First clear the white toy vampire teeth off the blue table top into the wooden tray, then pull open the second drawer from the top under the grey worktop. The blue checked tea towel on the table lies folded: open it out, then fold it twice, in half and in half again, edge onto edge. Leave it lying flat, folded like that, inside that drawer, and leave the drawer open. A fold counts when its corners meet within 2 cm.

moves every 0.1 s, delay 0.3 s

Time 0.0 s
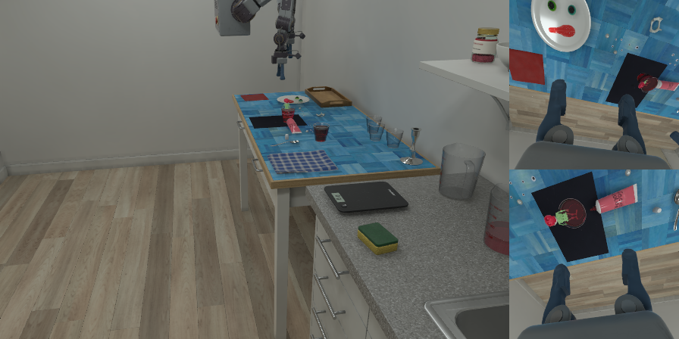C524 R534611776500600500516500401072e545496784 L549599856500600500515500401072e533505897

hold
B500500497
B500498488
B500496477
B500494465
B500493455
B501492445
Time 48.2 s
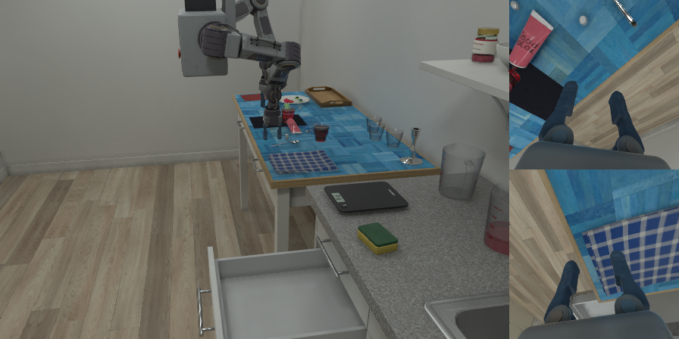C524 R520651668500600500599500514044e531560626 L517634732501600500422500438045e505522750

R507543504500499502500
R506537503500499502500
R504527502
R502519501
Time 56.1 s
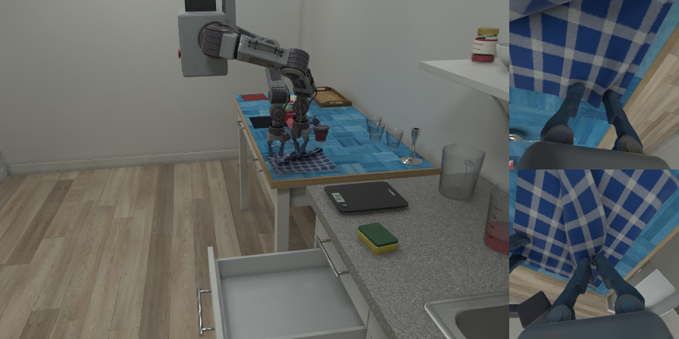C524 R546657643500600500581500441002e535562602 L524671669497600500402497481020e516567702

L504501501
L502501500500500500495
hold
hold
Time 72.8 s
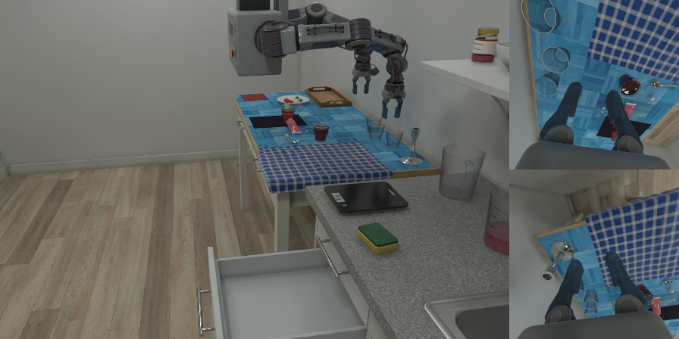C524 R630618630500600500401500485032e586540603 L618614706500600500401500485034e568534722

hold
hold
hold
R500501500 L500501500
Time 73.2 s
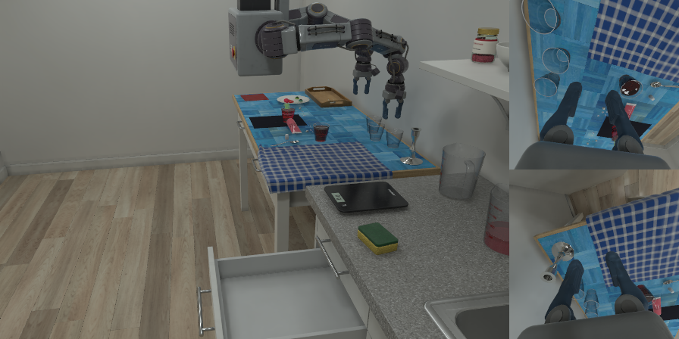C524 R629618630500600500401500485032e585540602 L617614706500600500401500485034e567534722

R500506500e500506500 L500506500e500506500
R500513500e500513500 L500513500e500513500
R500522500e500521500 L500522500e500521500
R500529500e500528500 L500529500e500528500
R500535500e500533501 L500535500e501533499
R500532500e500531500 L500532500e500531500
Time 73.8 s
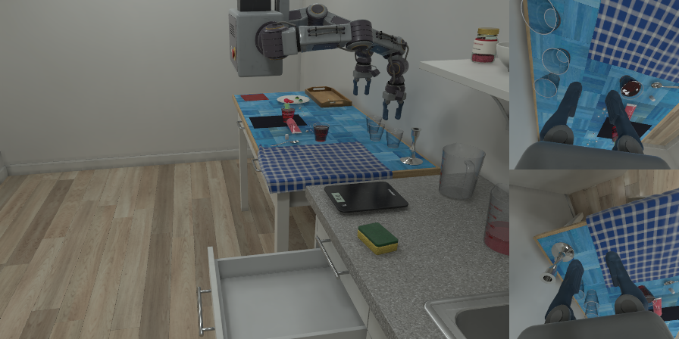C524 R629620630500600500401500485032e585543603 L618617706500600500401500485034e568538722

R500530500e500529500 L500530500e500529500
R500529500e500529500 L500529500e500529500
R500527500e500527500 L500527500e500527500
R500526500e500526500 L500526500e500526500
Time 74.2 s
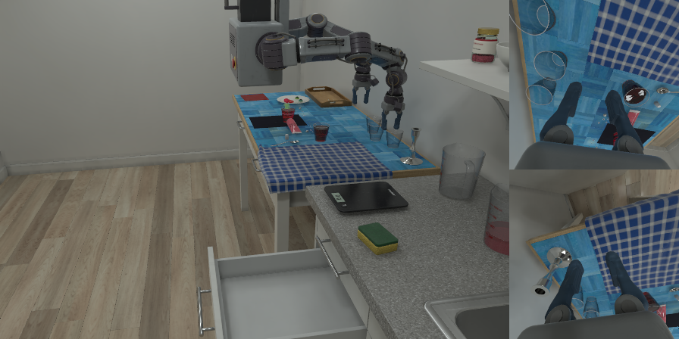C524 R629631630500600500401500485032e585553603 L618627706500600500401500485034e568548722

R500526500e500526500 L500526500e500526500
R500526500e500526500 L500526500e500526500
R500526500e500526500 L500526500e500526500
R500525500e500525499 L500525500e500525501
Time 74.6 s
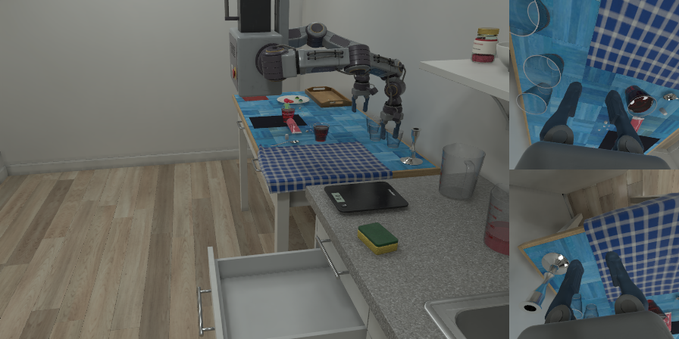C524 R629640630500600500401500485032e585562603 L618636706500600500401500485034e568557722

R500521500e500523499 L500522500e499523501
R500515500e500518499 L500515500e499518501
hold
hold
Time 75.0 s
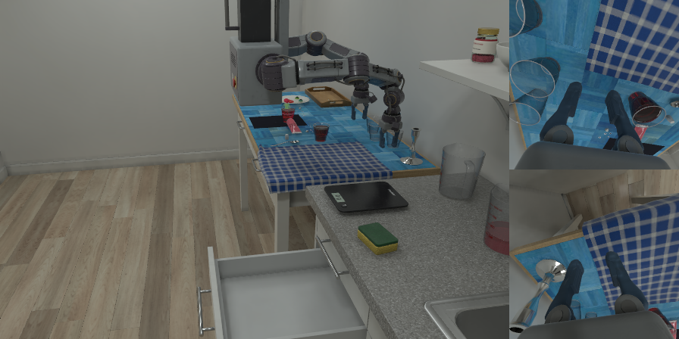C524 R629649630500600500401500485032e585571603 L618645706500600500401500485034e568565722

L500501500
hold
hold
hold
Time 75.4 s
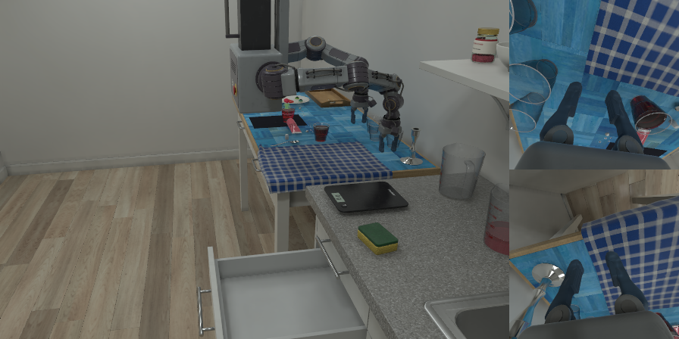C524 R629651630500600500401500485032e585573602 L618647706500600500401500485034e568568722

R501509500 L501511500
R501518500 L501522501
R502530500500500501500 L502537501500500501500
R503537500 L502546501
R503538501 L502546500500499501500
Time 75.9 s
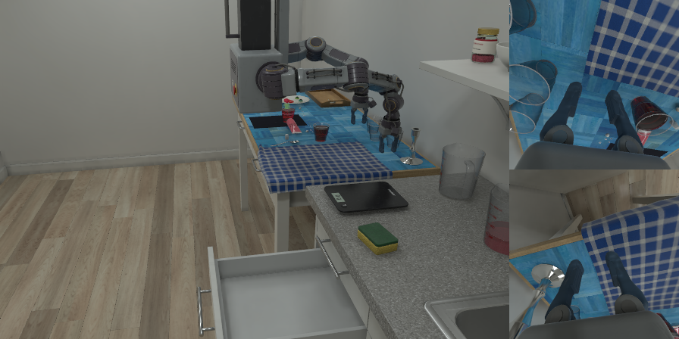C524 R629654630500600500401500485032e585575603 L618650706500600500401500485034e568570722

R503534501 L502541501
R502525501 L502531501
R502518500 L501522500
R501514500 L501515500
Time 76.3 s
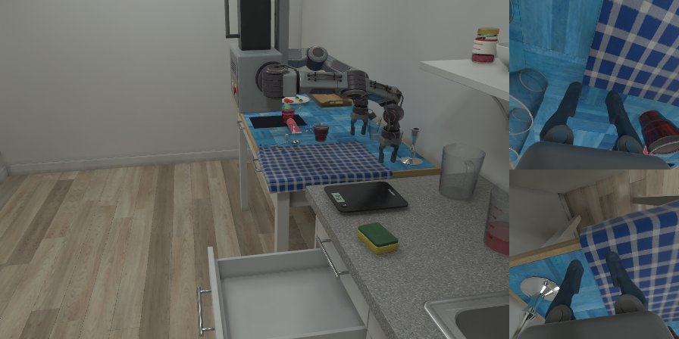C524 R630665630498600500401499485032e585583608 L618664706498600500401498485034e569580717

R501511500499500500500 L501511499
R500508500 L500508500
hold
hold
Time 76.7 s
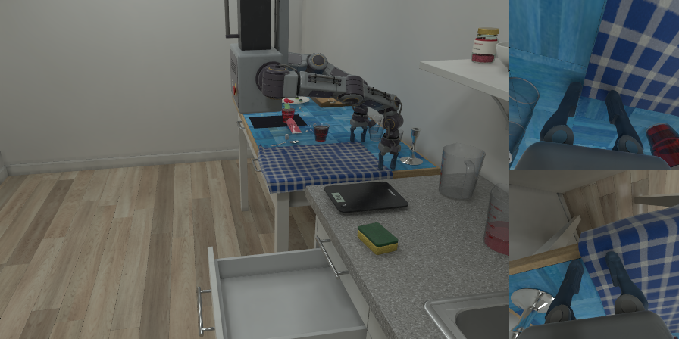C524 R630671630499600500401499485032e584587611 L618671706498600500401498484034e569586714

R500502500500500500492 L500501500500500500490
R499502500 L499501500
R498502500500500500484 L498501500500500500482
R496502500 L496502500
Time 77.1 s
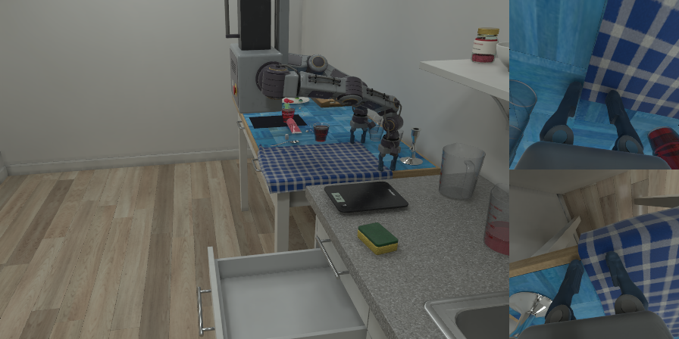C524 R630671630498600499401498485032e584588612 L619671706498600500401498484034e568586714

R495502500500500500490 L495502499500500500490
R495502499500500500492 L495502499500500500490
R494502499500500500493 L494502499500500500492
R493502499500500500495 L493502499500500501491
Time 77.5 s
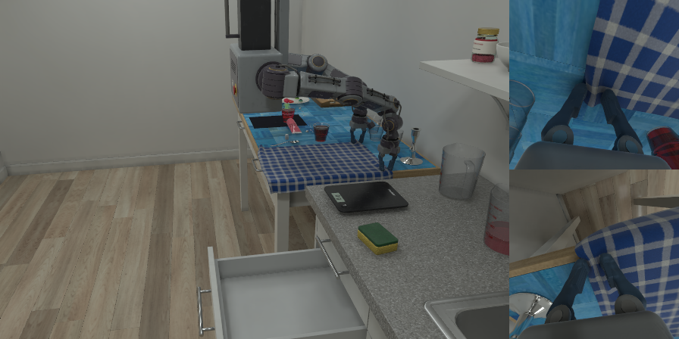C524 R629671630498600499401498485013e584588611 L618672706498600500401498484016e569586715

R493501499 L493502499500500501491
R494501499 L494502499500500500494
R495501499 L495501500
L496501500
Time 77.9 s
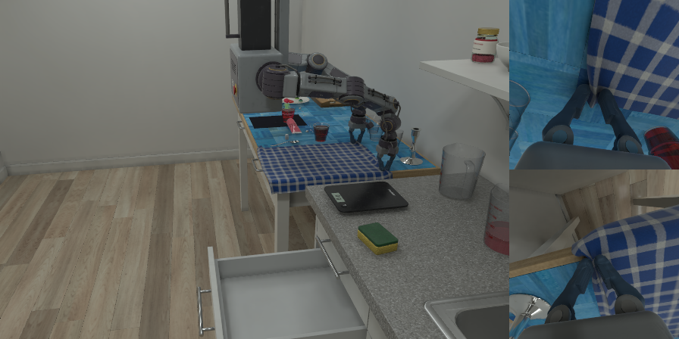C524 R628672630498600499401498485003e585587608 L616672706498600500401498484007e569585717

R497501499 L496500500500500500495
R492494498501500499500 L492494500500500498500
R486486497501500496500 L486485499501500496500e497484528
R478474497501500493500 L478473497501500493500e494473541
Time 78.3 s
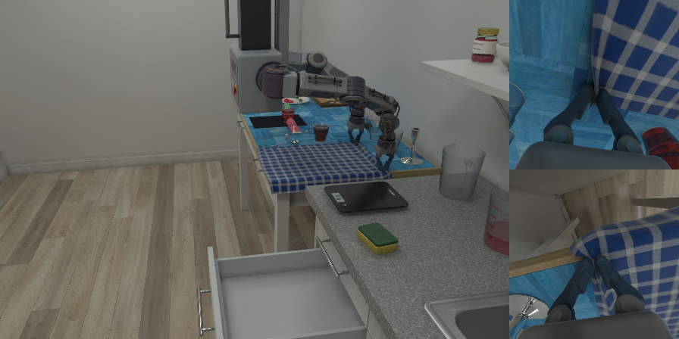C524 R627672630498600499401498485003e585586607 L615672706498600500401498484003e568584719

R471464496501500490500 L472464495501500491500
R466460496502500489500 L467460495501501490500
R464460495502500489500e488477453 L465461495501501490500
R469466496502500492500 L468467495501500492500
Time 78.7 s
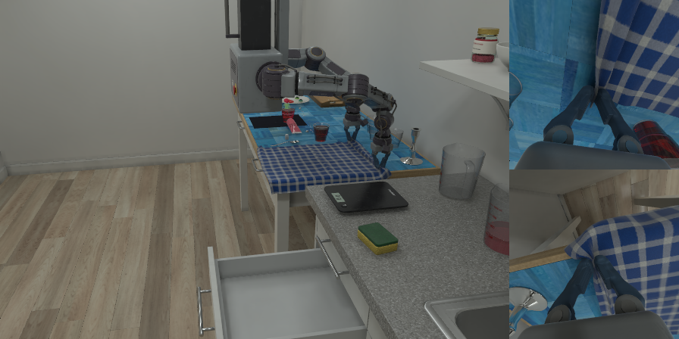C524 R621665628505600500401505485003e585579594 L609665705505600501401505484002e567576730

R476474497501500494500 L475474496501500494500
R485484498 L485484498500500496500
R493492498500500498500
R497497500
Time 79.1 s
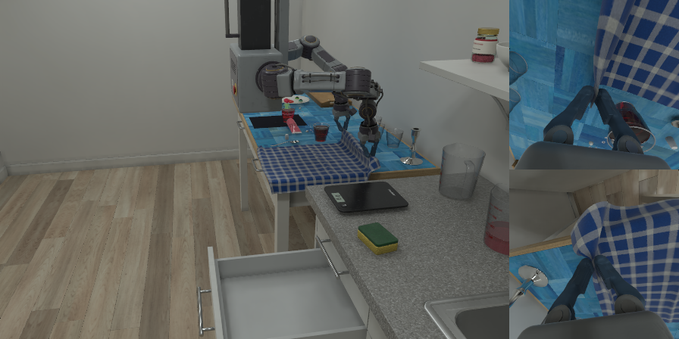C524 R610653627516599502402516485003e582573581 L598653703516599502402516485002e562567740

hold
L499500500
hold
hold
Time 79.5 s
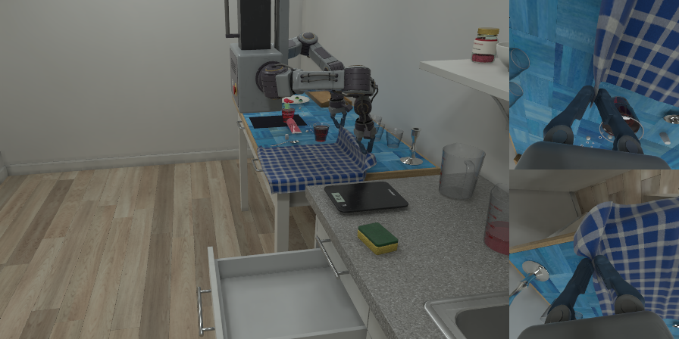C524 R608651627518598502403518485003e581571579 L597651703517598502403518485002e561565741

hold
hold
hold
hold
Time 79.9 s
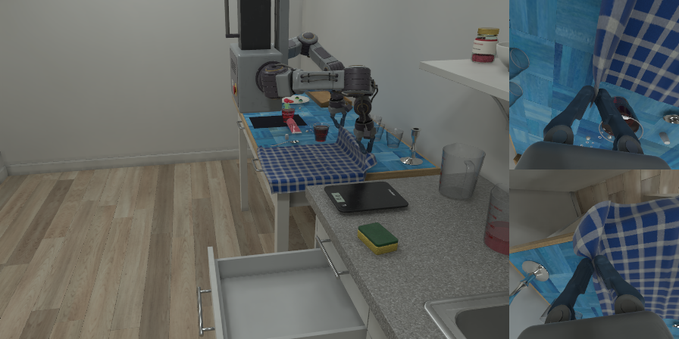C524 R608651627517598502403518485003e581571579 L596651703517598502403518485002e561565741

hold
hold
B499500500
hold
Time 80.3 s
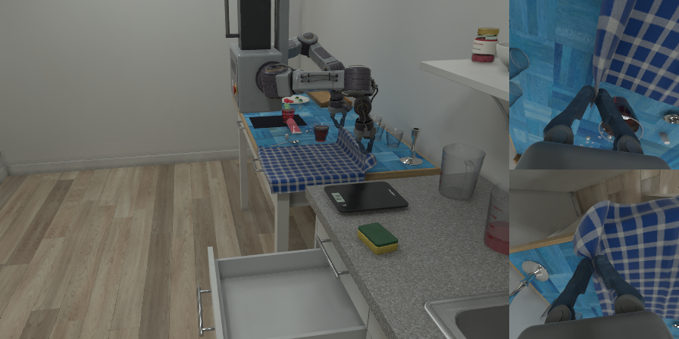C524 R608651627517598502403518485003e581571579 L596651703517598502403517485002e561565741

hold
B499500500
B498500500
B497500500
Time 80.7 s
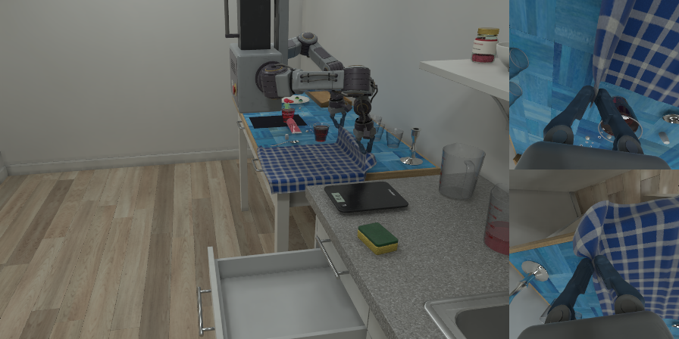C524 R608652627517598502403518485003e581571579 L596652703517598502403517485002e561565741

B497500500
B497500500
B497500500
B497500500
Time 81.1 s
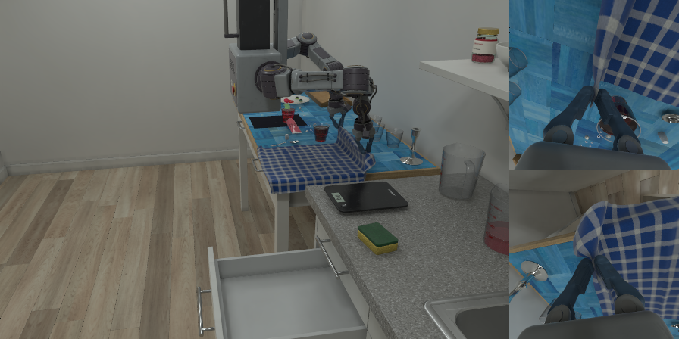C524 R607652626517598502403518485003e580571579 L595652703517598502403517485002e560565741

B496500500
B496500500
B495500501
B495500501
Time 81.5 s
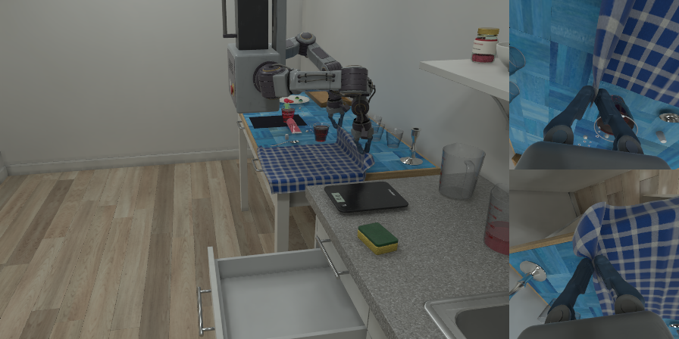C524 R605651626517598502403518485003e578571579 L594651702517598502403518485002e558565741

B495500500
B495500500
B495500500
B495500500
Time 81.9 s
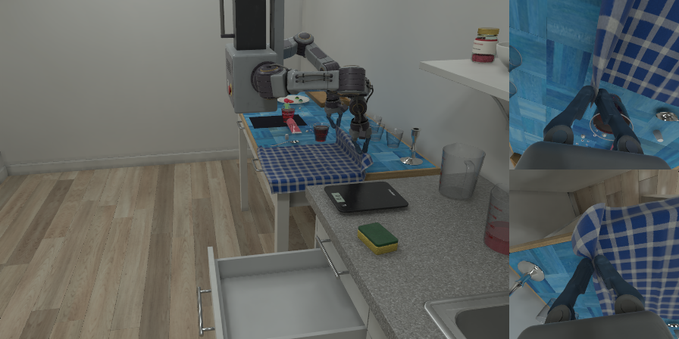C524 R603652626517598502403518485003e576571579 L591652702517598502403517485002e556565740

B495500500
B495500500
B494500500
B494500500
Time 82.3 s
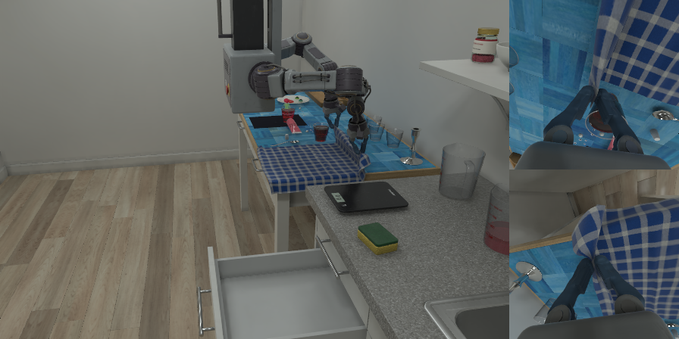C524 R601651626517598502403518485003e574571578 L589652702517598502403517485002e554565740

B495500501
B495500501
R501500500 B495500500
B495500500
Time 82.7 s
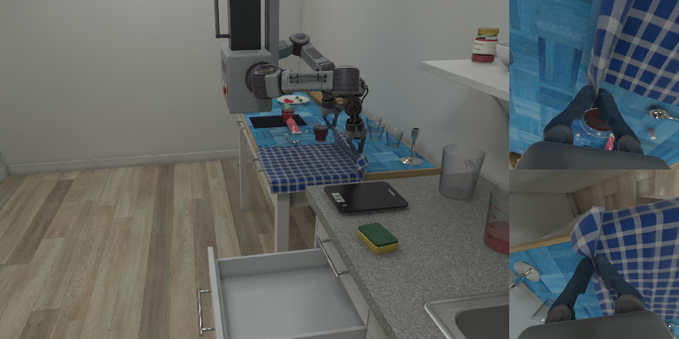C524 R599652625517598502403518485003e572571578 L587652702517598502403517484002e552565740

B495500500
B495500500
B495500500
B495500500
